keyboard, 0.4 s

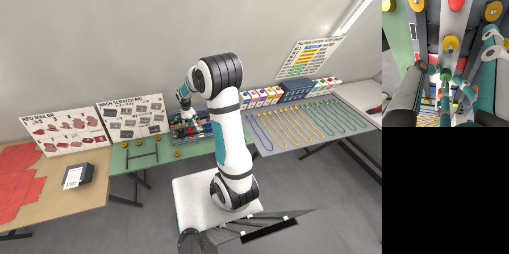R -10 724 554, 12 99 -3, 56 -4 83, 31, tips 0 -23 146, 101 -33 138, 14 19 146, -14 19 146, -102 -33 138. Base. Head -14 54. Camera 837, 0 81 58, 100 0 0

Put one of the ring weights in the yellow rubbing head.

> r1 z2 thumb 0 -1 0 index 7 -3 -6 ring -1 1 1 little -7 -2 -6
